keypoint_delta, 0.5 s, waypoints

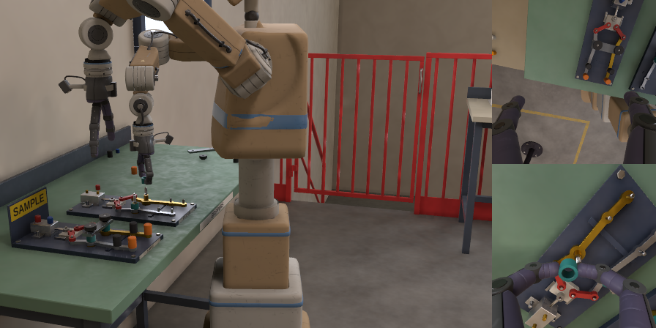R -291 539 1697, 1 100 1, 39 0 -92, 17, tips 0 -24 130, 0 10 131. L -315 321 1309, 0 100 0, 3 0 100, 126, tips 0 75 146, 0 -74 147. Base. Camera 1472, 0 27 96, 100 0 0

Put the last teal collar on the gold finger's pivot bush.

R503502484505500486493500513t500503499i500497498 L500500501 B500500500
